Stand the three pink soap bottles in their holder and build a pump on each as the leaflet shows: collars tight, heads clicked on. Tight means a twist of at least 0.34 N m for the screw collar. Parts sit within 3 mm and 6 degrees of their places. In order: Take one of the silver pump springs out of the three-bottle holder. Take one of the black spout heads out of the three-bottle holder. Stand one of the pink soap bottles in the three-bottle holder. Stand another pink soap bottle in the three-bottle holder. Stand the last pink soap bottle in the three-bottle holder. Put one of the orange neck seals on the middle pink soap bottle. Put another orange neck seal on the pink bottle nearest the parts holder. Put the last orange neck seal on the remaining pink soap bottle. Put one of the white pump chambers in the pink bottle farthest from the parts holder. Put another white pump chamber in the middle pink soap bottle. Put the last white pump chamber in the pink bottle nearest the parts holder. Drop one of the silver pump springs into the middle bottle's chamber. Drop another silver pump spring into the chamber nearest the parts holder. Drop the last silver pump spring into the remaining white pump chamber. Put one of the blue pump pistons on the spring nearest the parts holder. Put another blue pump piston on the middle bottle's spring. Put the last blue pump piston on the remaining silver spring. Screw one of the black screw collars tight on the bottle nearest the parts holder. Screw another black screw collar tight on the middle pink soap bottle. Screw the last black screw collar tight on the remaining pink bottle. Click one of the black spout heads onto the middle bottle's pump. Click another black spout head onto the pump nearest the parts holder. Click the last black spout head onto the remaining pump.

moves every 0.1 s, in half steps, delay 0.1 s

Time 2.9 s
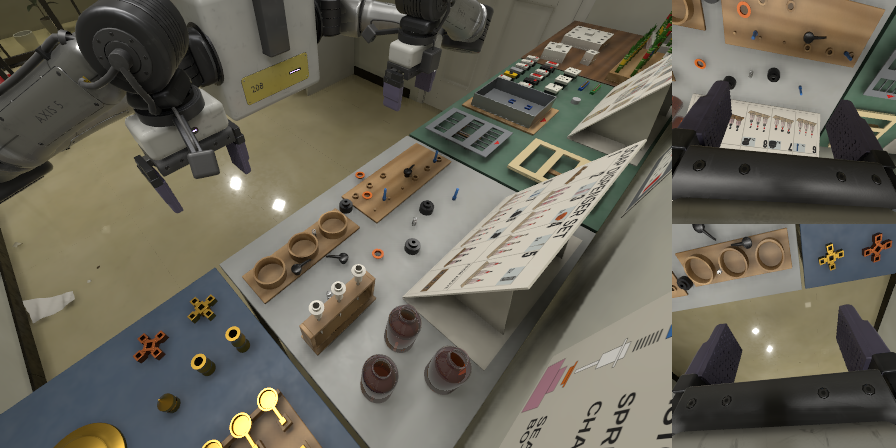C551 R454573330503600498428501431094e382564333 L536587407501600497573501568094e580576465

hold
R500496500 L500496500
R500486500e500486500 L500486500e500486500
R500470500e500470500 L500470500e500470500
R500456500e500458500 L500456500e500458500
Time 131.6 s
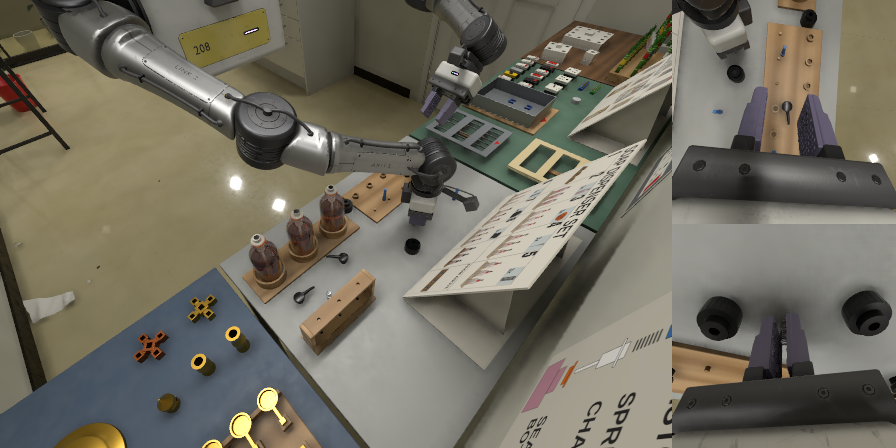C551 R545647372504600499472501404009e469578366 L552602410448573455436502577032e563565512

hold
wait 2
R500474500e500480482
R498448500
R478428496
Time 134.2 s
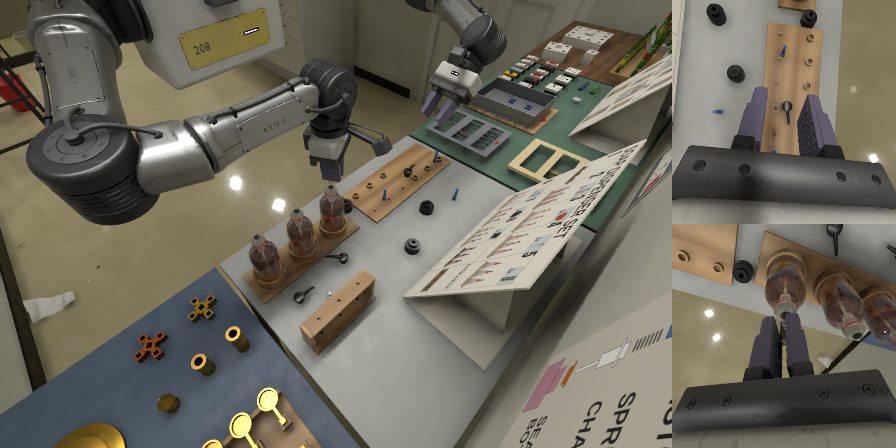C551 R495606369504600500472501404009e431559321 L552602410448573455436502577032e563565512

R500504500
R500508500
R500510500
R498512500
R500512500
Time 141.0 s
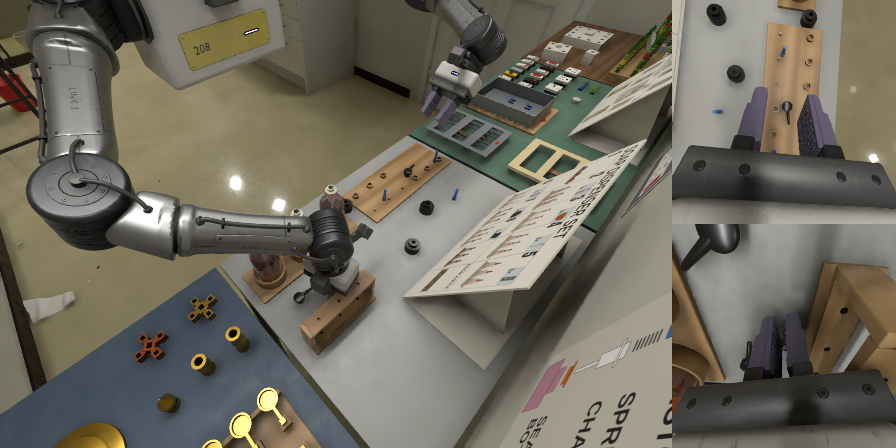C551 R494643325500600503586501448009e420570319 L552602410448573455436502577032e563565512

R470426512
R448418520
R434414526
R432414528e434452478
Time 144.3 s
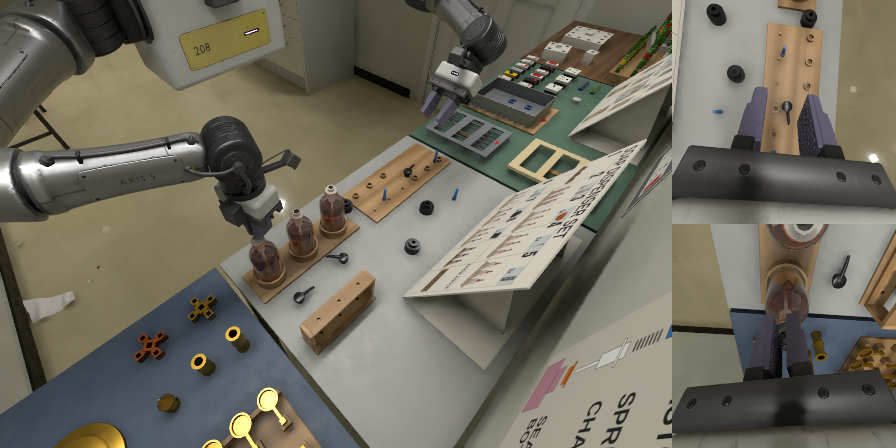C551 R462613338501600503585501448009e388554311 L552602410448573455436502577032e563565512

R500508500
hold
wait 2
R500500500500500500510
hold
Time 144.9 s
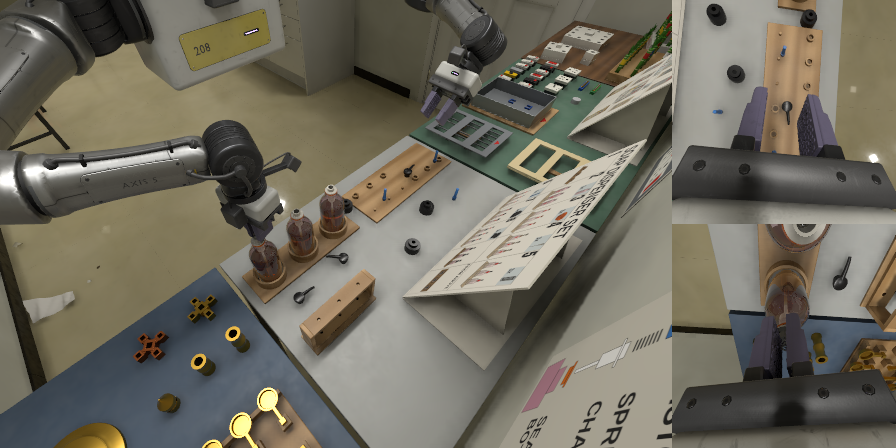C551 R462614338501600503586501448009e388554311 L552602410448573455436502577032e563565512

hold
hold
hold
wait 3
R500476500
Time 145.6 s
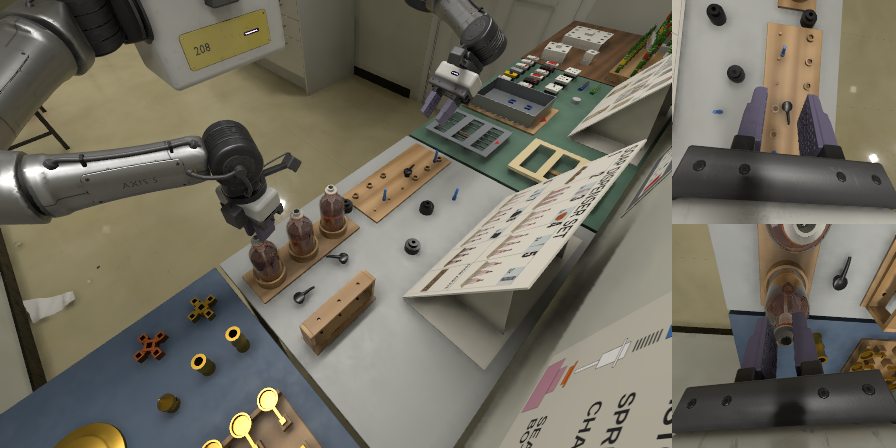C551 R462614338501600503585501448019e388554311 L552602410448573455436502577032e563565512

R504454504500500500504
R528450522e536474498
R556464544e574480500
R576482560
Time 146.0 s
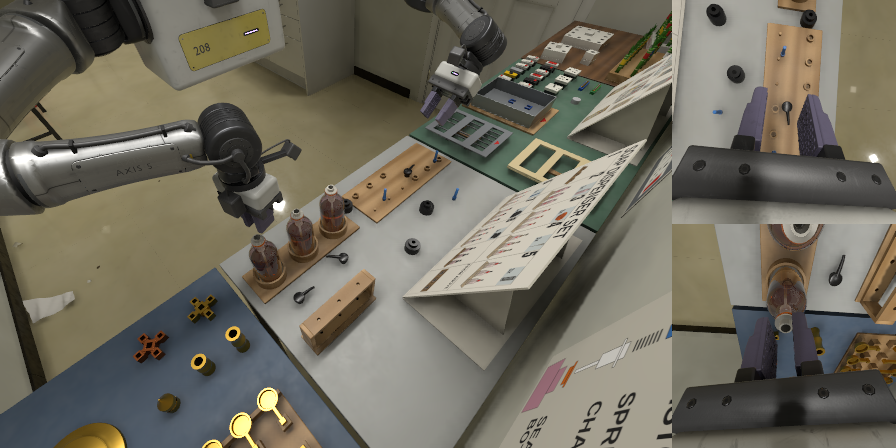C551 R466606341501600503586501448019e395550310 L552602410448573455436502577032e563565512

R584496567
R586500569
R586502569
R586510569
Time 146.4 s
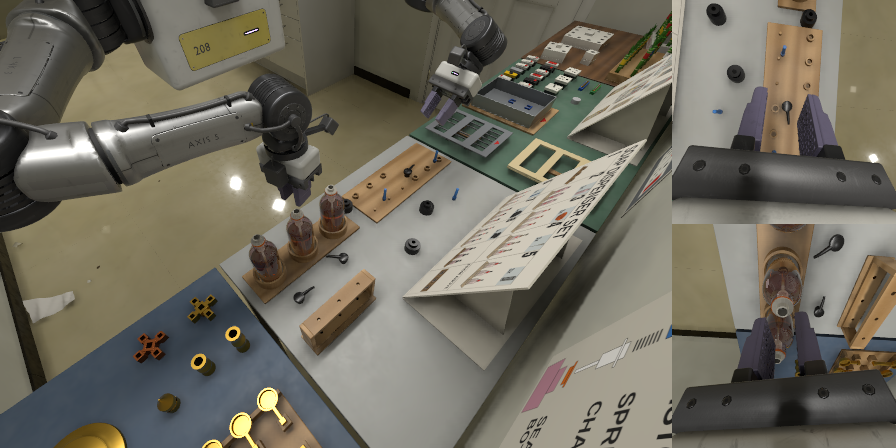C551 R486605357501600503585501448023e418552315 L552602410448573455436502577032e563565512

R584520567
R582532565e594520547
R580542563e590522553
R578552560
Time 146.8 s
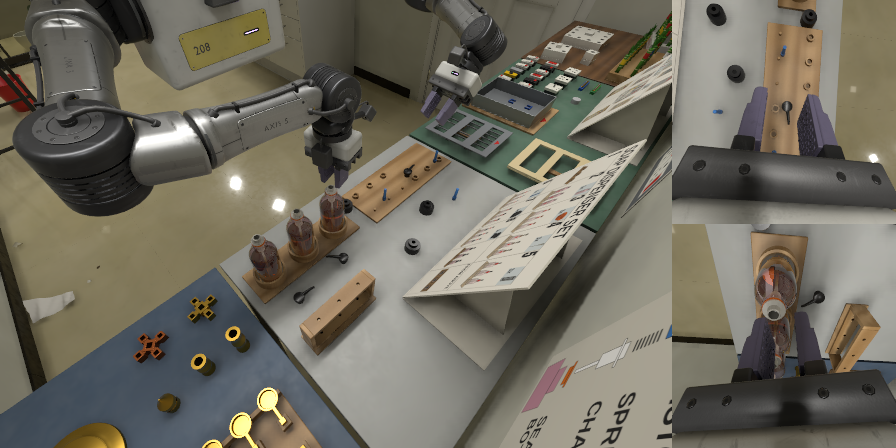C551 R503611371500600503585501448023e439556325 L552602410448573455436502577032e563564512

R572558558
R570558558
R570560556
R572562556
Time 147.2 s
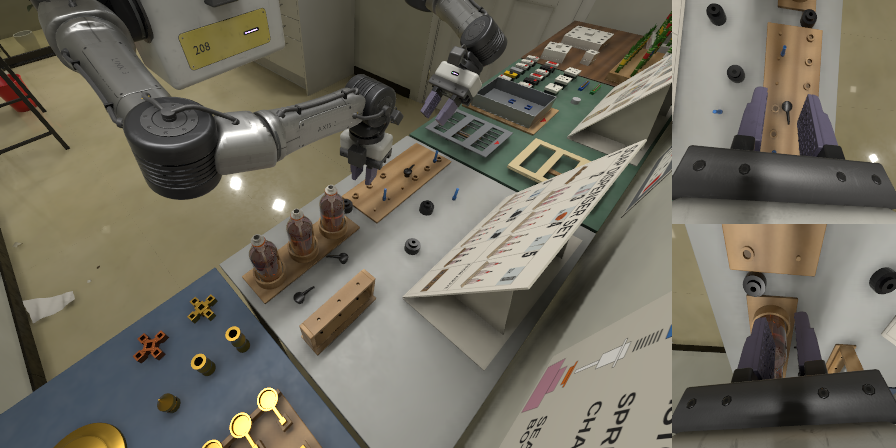C551 R519623384500600503585502448023e454564338 L552602410448573455436502577032e563564512

R568562552
R546558534
R520550514e518522532
R504530500
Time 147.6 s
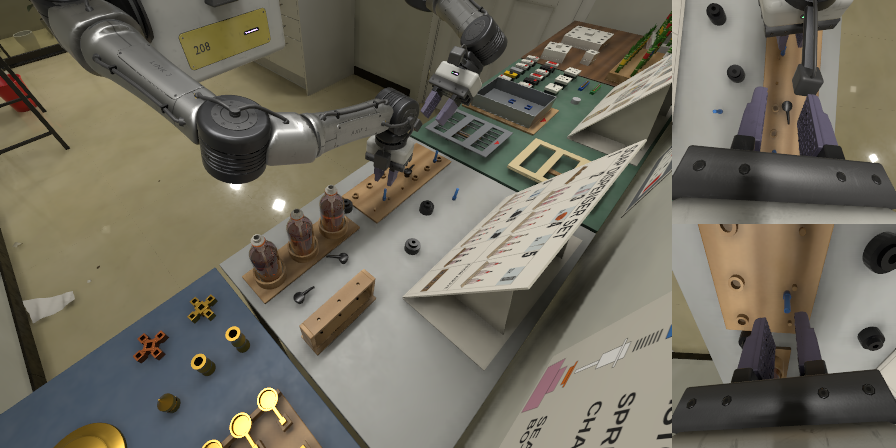C551 R529634392500600504585502448023e463571351 L552602410448573455436502577032e563564512

R500510496
hold
hold
R500516502
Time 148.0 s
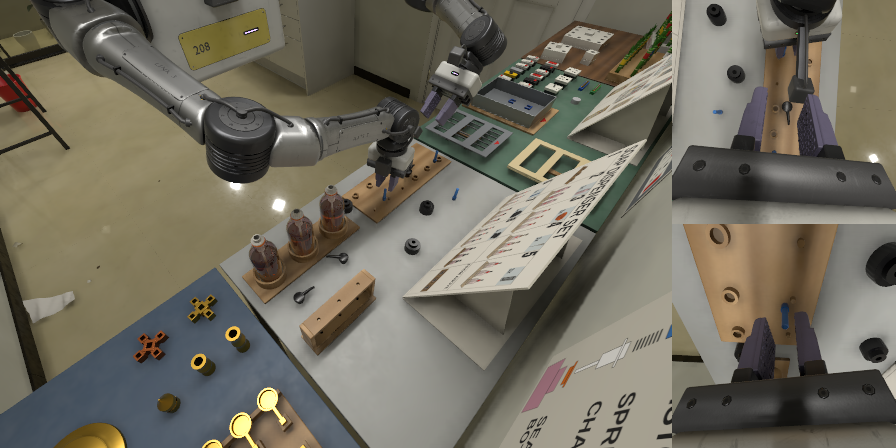C551 R529637392501600503585501448023e462572351 L552602410448573455436502577032e563564512

R500530502
R500532502498500500500
R500522500
R500512500
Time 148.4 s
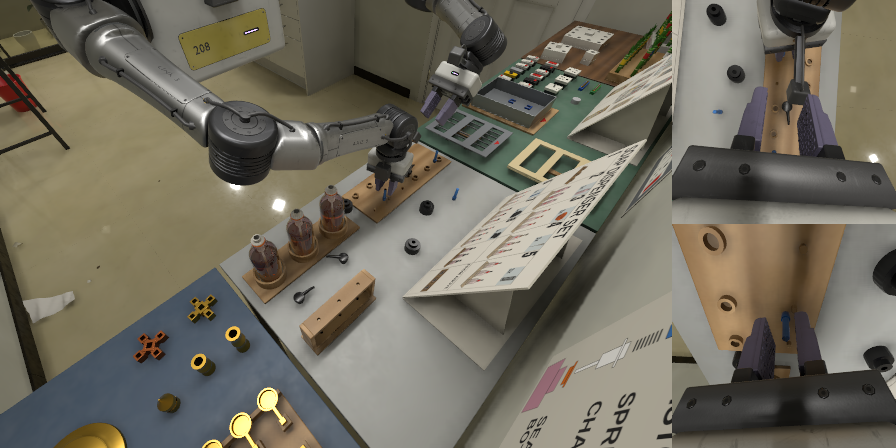C551 R529642392501600503586501448023e463575353 L552602410448573455436502577032e563564512

hold
hold
R500500500500500500496
hold
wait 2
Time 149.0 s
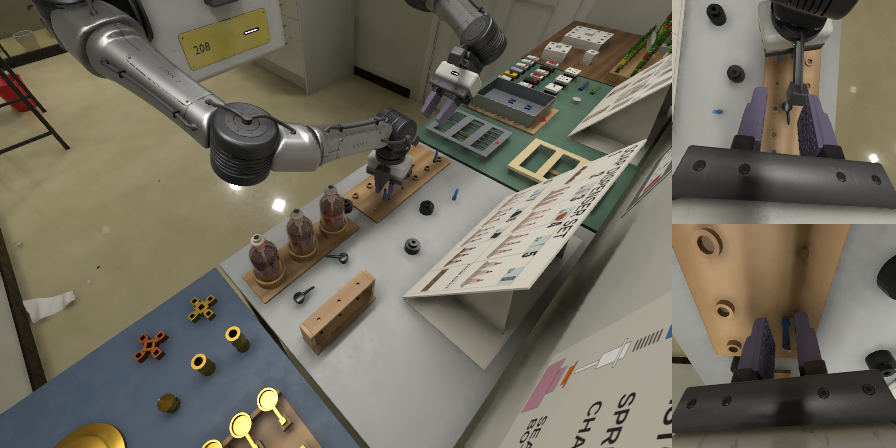C551 R529643392501600502586500448019e462575353 L552602410448573455436502577032e563564512

hold
R500498500500500500496
hold
R500500500500500500496
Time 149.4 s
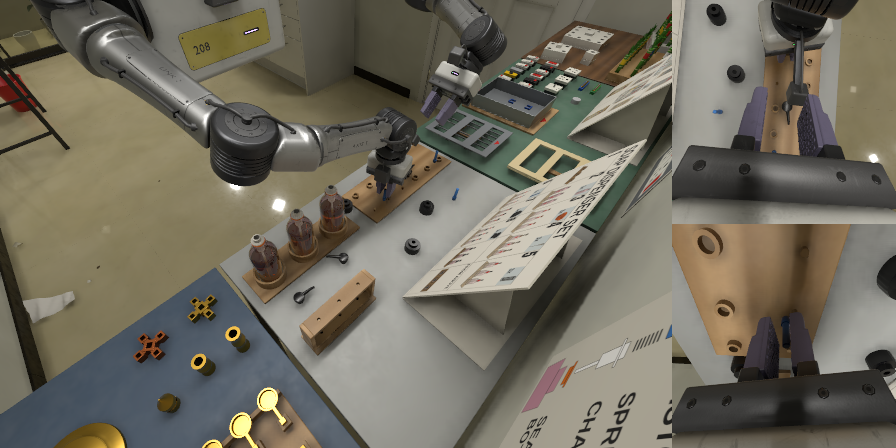C551 R529643392501600502586500448011e462575353 L552602410448573455436502577032e563564512

hold
R500500500500500500497
hold
R500500500500500500497
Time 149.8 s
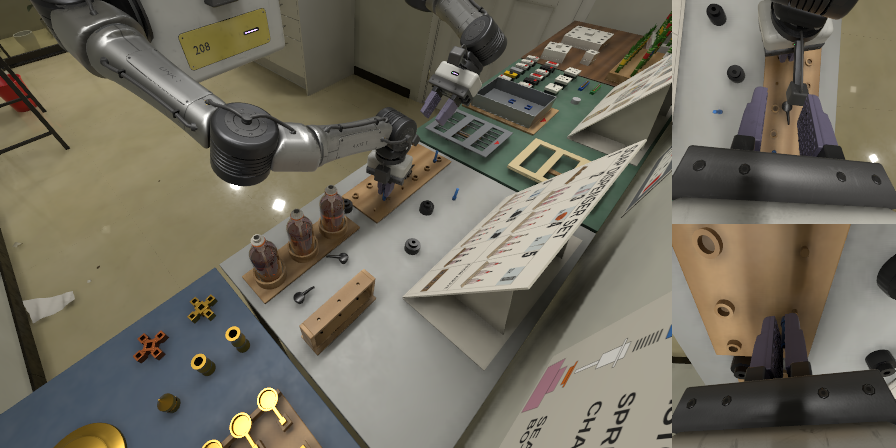C551 R529643392501600502586500448007e462575353 L552602410448573455436502577032e563564512

hold
hold
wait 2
R500476500
R498452498
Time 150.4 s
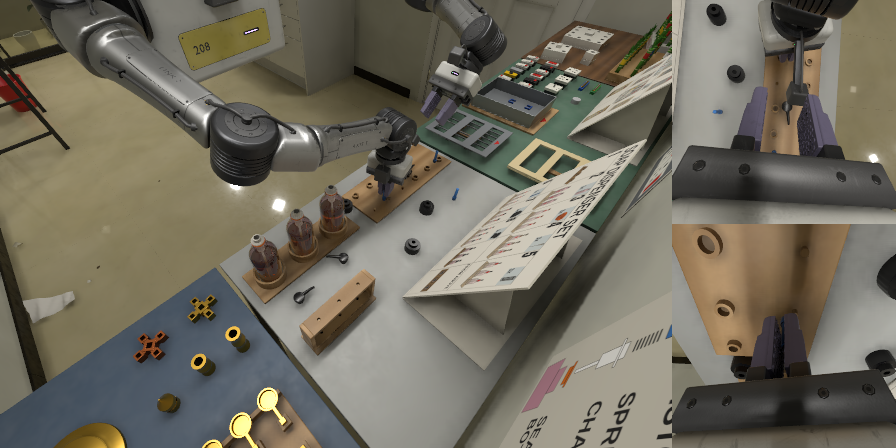C551 R529641392501600502585501448006e462574352 L552602410448573455436502577032e563565512

R488432488
R472426478
R452426466e464452438
R438430458e454450432
